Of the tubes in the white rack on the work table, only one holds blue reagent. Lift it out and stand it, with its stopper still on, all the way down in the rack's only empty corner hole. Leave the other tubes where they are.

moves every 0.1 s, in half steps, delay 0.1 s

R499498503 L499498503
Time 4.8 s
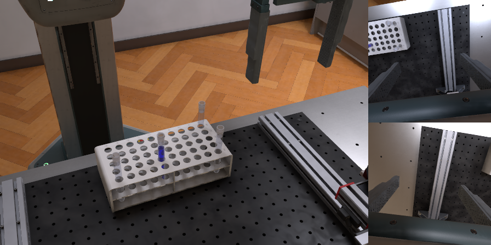C539 R422591332500600500593500538128e357558373 L543584385500600500592500538128e568552459

L489498502494502499500e502498503
L473500503489504498467e508488512
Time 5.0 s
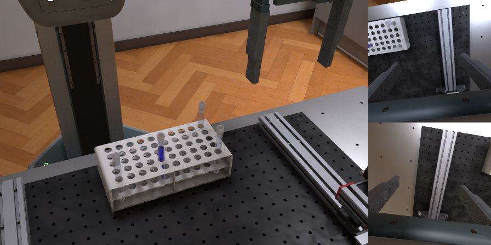C539 R422591332500600500593500538128e356558373 L543585385500600500592500538128e568552459

L449504506482506495500e514482522
L428508511475508495460e519470533
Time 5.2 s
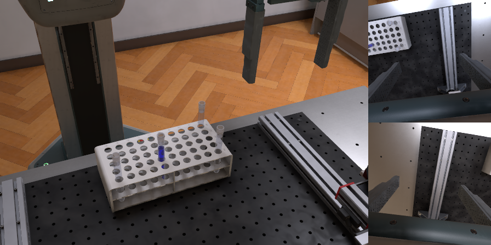C539 R422591332500600500593500538128e357558373 L541585385501600496593500537111e568552460

L411512513468512495467e519478533
L399514513464514492460
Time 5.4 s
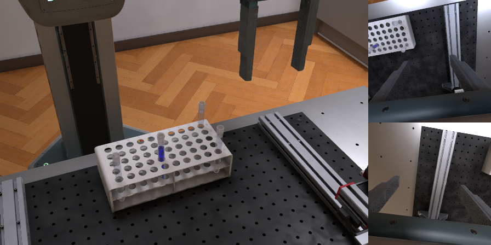C539 R422591332500600500593500538128e357558373 L535586386504599488594501535072e570549463

L392518513461516492467
L388520511460516493500
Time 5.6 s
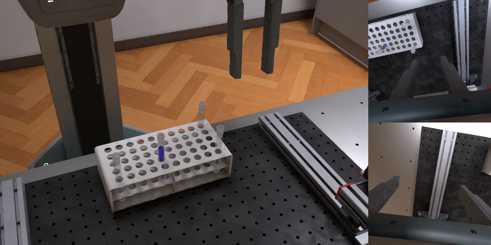C539 R422591332500600500593500538128e357558373 L526587387506597477595501530033e572548465

L387526509460516493500
L388530503460516493500
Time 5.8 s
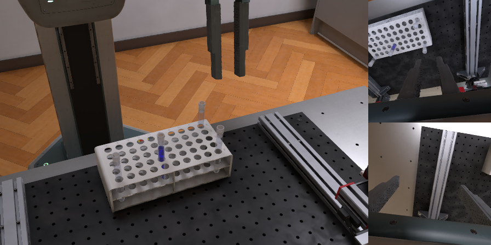C539 R422591332500600500593500538128e357558373 L517589387507594465597502526030e572549466

L391536497460516493500
L394542487461516492500
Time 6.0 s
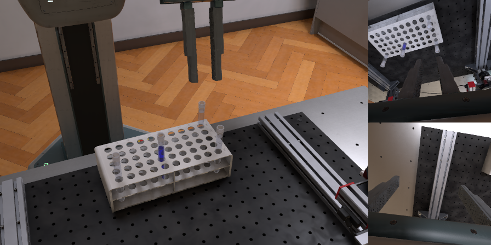C539 R422591332500600500593500538128e357558373 L507592387508588454598502521030e571551464

L408546479462514493500
L427548471465514494500
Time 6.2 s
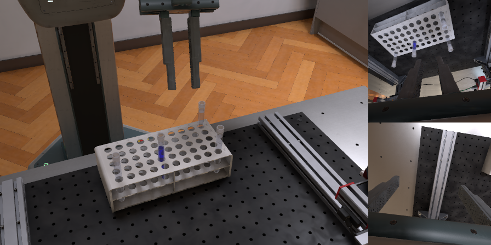C539 R422591332500600500593500538128e357558373 L498596386508582444599501516030e569554460

L452546469471512495500
Re506500498 L474538471478508495500e492544488
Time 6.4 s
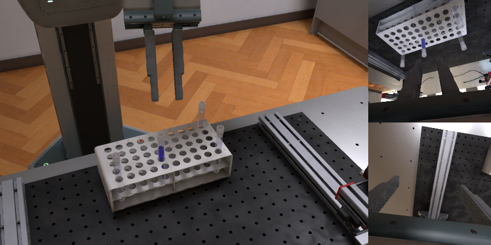C539 R422591332500600500593500538128e357558373 L492600383507576436599501513030e566559456

L487526480486506497500e494528494
hold
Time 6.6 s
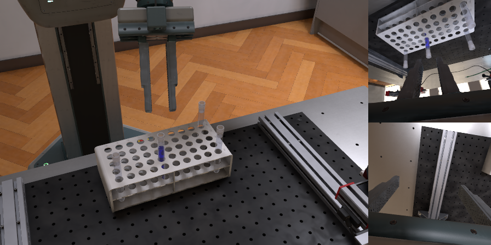C539 R422591332500600500593500538128e357558373 L490604381507572431599500510030e565563455

hold
L500500500498500501500
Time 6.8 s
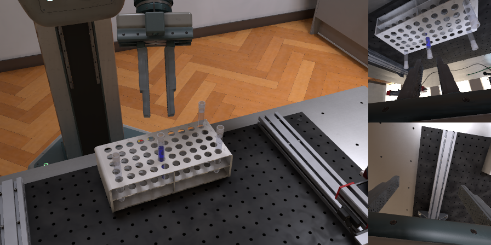C539 R422591332500600500593500538128e357558373 L490605380507571430600500509030e565564455

hold
L501498502
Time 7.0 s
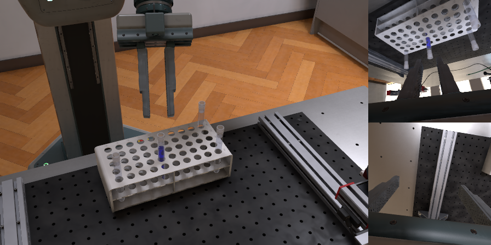C539 R422591332500600500593500538128e357558373 L490605379506571429600500509030e565565455

L501502502
L502514496
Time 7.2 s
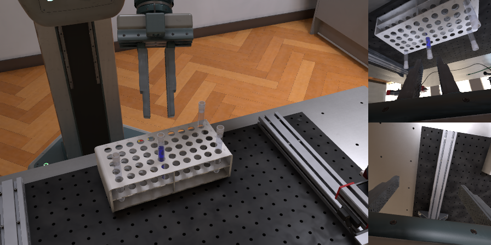C539 R422591332500600500593500538128e357558373 L490605379506570429600501509030e565565455

L504530488
L506546480
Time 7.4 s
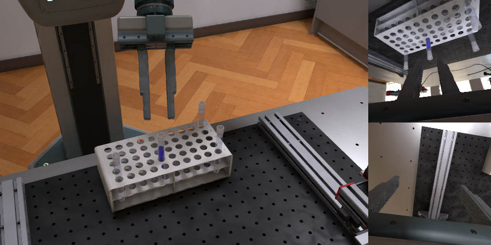C539 R422591332500600500593500538128e357558373 L490606379506570429600501509030e565566455

L505556475
L505558475
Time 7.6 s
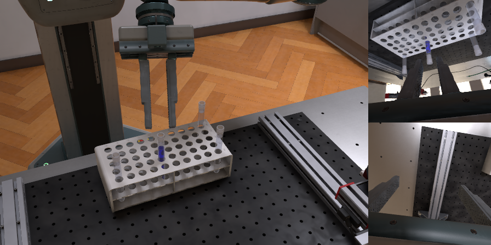C539 R422591332500600500593500538128e357558373 L491611377506570429600501509030e565568455

L504552476e494534499
L501540483
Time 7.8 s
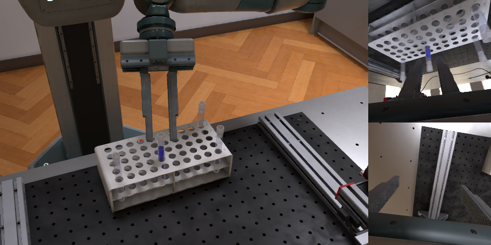C539 R422591332500600500593500538128e357558373 L491616374506571430600500509030e565572455

L500526488
hold
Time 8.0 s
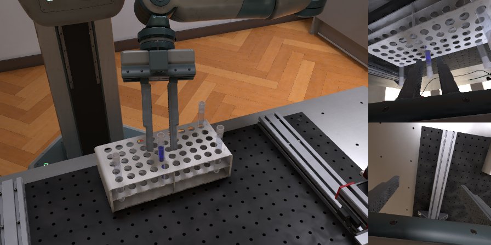C539 R422591332500600500593500538128e357558373 L491619373506571429600500509030e564574455

hold
hold
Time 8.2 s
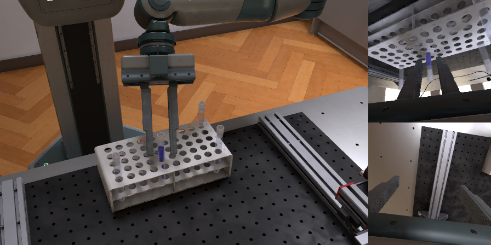C539 R422591332500600500593500538128e357558373 L491621372506570429600500509030e564575455

L501498502
hold
hold
L500496504
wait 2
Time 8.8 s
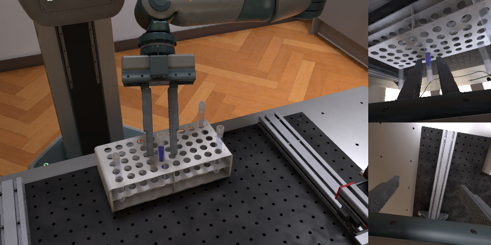C539 R422591332500600500593500538128e357558373 L491621372506570429600501509030e564576455

hold
hold
hold
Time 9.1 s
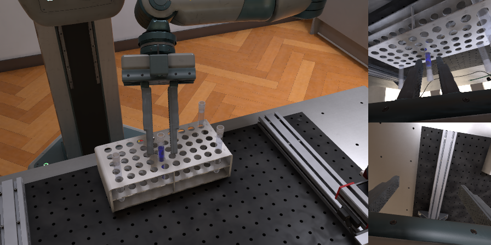C539 R422591332500600500593500538128e357558373 L491620372506570429600501509030e564575455

L498498501500500500478
hold
hold
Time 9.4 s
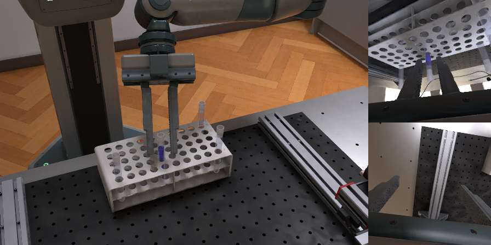C539 R422591332500600500593500538128e357558373 L491620372506570429600501509015e564575455

hold
hold
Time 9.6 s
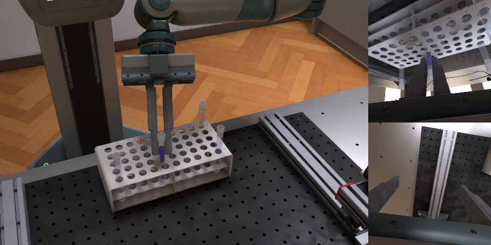C539 R422591332500600500593500538128e357558373 L491620372506570429600501509012e564575455

L499488503500500500496
L498478501
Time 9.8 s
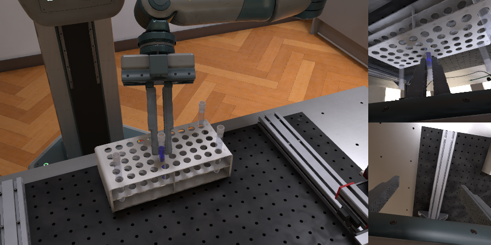C539 R422591332500600500593500538128e357558373 L491620372506570429600501509011e564575455

L498462501
L501450502
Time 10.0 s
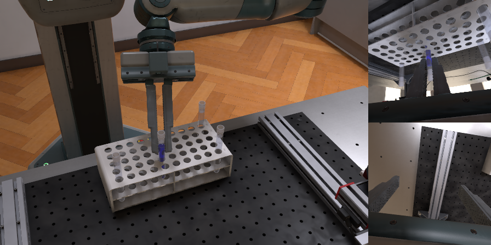C539 R422591332500600500593500538128e357558373 L491618372506570429600501509011e564575454

L501440502
L502432503e501456497
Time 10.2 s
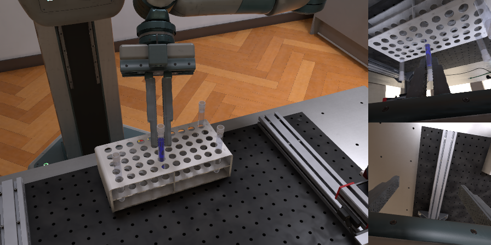C539 R422591332500600500593500538128e357558373 L491614372506570429600501509011e564572454

Re504496500 L501430502e501450497
L497432502
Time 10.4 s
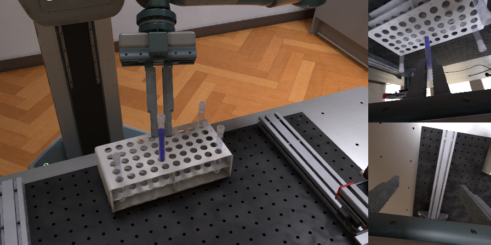C539 R422591332500600500593500538128e357558373 L491608372506570429600501509011e564569454

L483442506
L463452512
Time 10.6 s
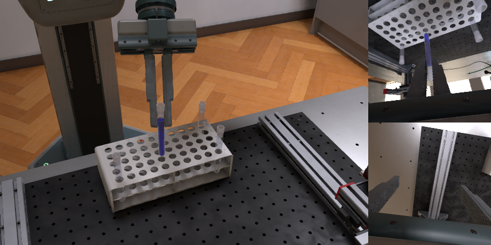C539 R422591332500600500593500538128e356557373 L491603372506570429600501509011e564564454

L433466517
L410478523
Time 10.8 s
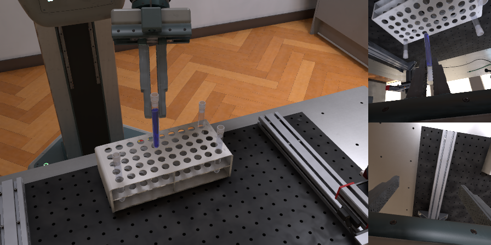C539 R422591332500600500593500538128e356557373 L488599373506570429600501509011e563561452

L401492524
L405502523e427494438
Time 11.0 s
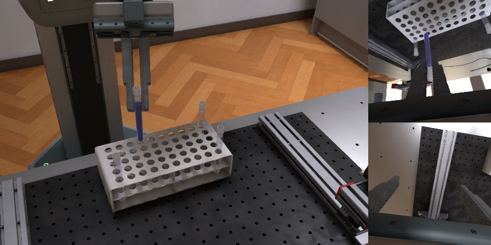C539 R422591332500600500593500538128e356557373 L480597375506570429600501509011e558560447

L425510520e444498453
L446514516
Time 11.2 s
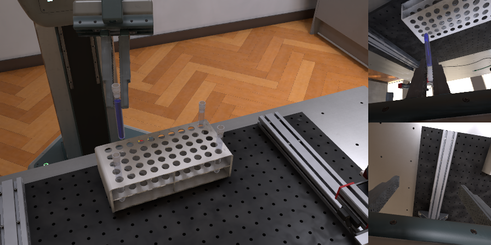C539 R422591331500600500593500538128e356557373 L472598377506570429600500509011e551559441

L470510510
L487506506
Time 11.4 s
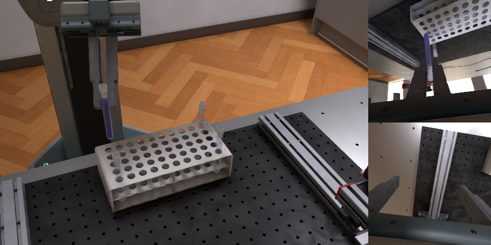C539 R422591332500600500593500538128e356557373 L467599378507570429600500510011e547559438

hold
hold
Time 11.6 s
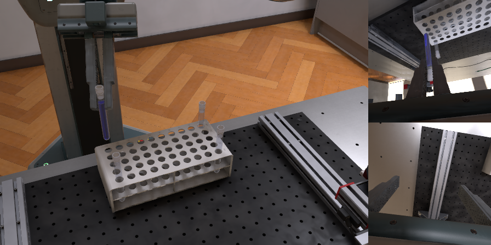C539 R422591332500600500593500538128e356557373 L466600378506570429600500509011e545559437

hold
L500510504
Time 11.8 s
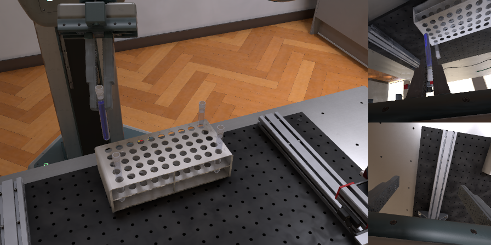C539 R422591332500600500593500538128e356557373 L466600378506571429600501509011e545559437

L502522503
L502540503
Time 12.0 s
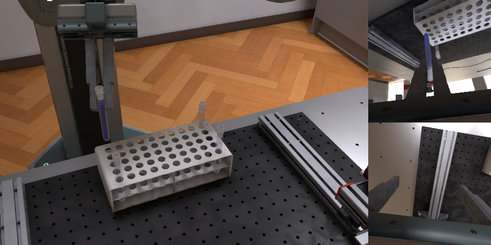C539 R422591332500600500593500538128e356557373 L466601378506571429600500509011e545560437

L501550502
L499558503
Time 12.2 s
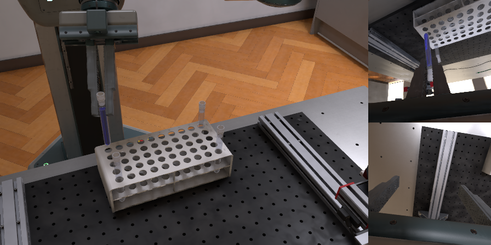C539 R422591332500600500593500538128e356557373 L466604378506571429600500509011e545562437

L498560504
L498560504
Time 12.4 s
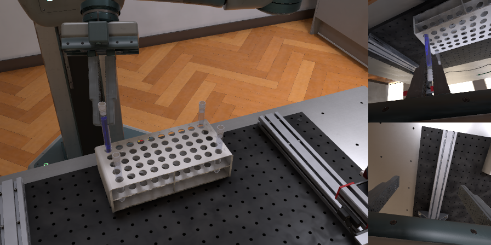C539 R422591332500600500593500538128e356557373 L466610378506571429600500509011e545566437

L500558504e500538504
L502546503
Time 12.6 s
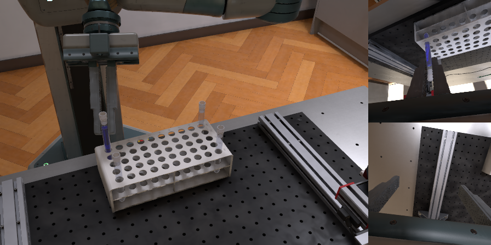C539 R422591332500600500593500538128e356557373 L466615378506571429600501509011e545570437

L502532503
L501516502
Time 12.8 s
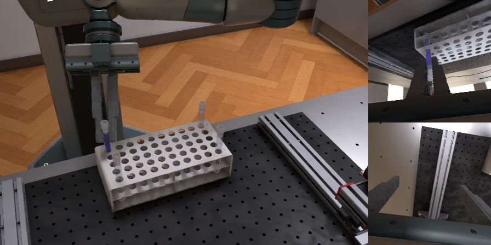C539 R422591332500600500593500538128e356557373 L466619378506570429600500509011e545573437

hold
hold
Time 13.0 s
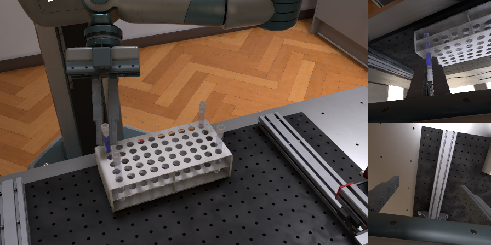C539 R422591332500600500593500538128e356557373 L466620378506570429600501509011e546574437

hold
L501502502500500500525
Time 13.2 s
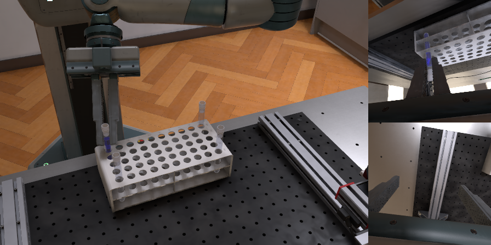C539 R422591332500600500593500538128e356557373 L466620378506570429600501509011e546574437

hold
hold
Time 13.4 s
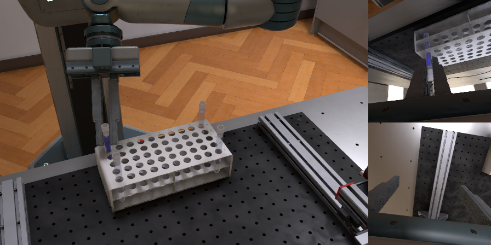C539 R422591332500600500593500538128e356557373 L466621378506570429600500509029e546574437

hold
L500488507
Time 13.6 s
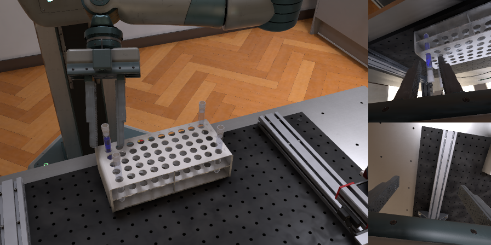C539 R422591331500600500593500538128e356557373 L466621378506570429600500509036e546574437

L497476514
L496456524
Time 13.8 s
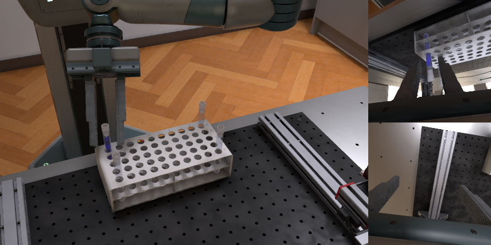C539 R422591332500600500593500538128e356557373 L466620378506570429600500509036e546574437

L495436537
L495418551500500500534e500446496
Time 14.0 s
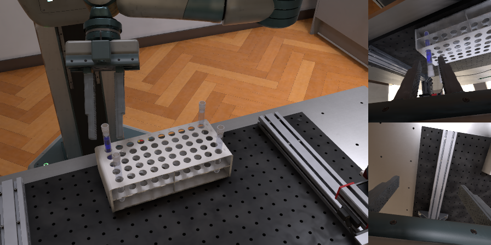C539 R422591332500600500593500538128e356557373 L466616380506570429600501509036e545573437

L496408567
L496410572e500406500
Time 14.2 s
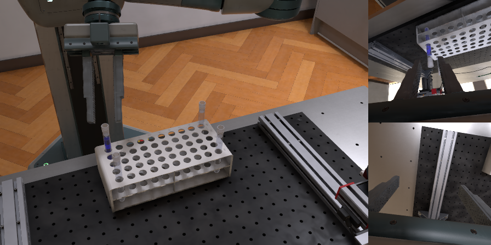C539 R422591332500600500593500538128e356557373 L465609384506570429600501509051e545568437

L496424567e498392504
L498446552e497404507
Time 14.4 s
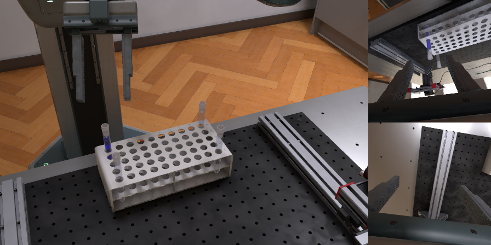C539 R422591332500600500593500538128e356557373 L465602391506570429600501509070e545562436

Le497444507
L501488513
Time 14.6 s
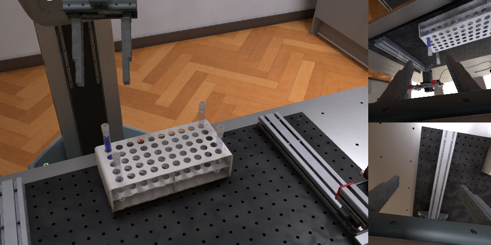C539 R422591332500600500593500538128e356557373 L464597395506570429600501509070e545552437

hold
hold
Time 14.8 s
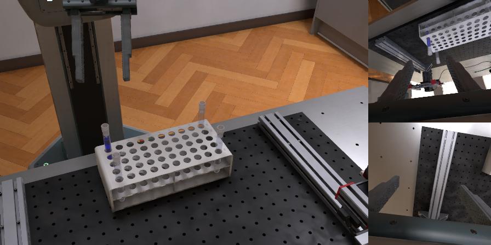C539 R422591332500600500593500538128e356557373 L465597395506570429600501509070e544549437

hold
L499498503
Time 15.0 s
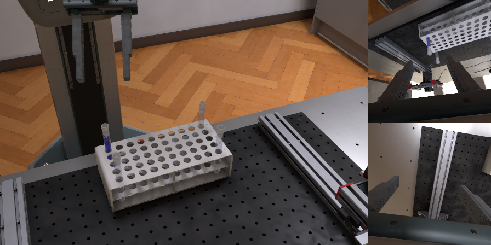C539 R422591332500600500593500538128e356557373 L465597395506570429600501509070e544549437

hold
hold
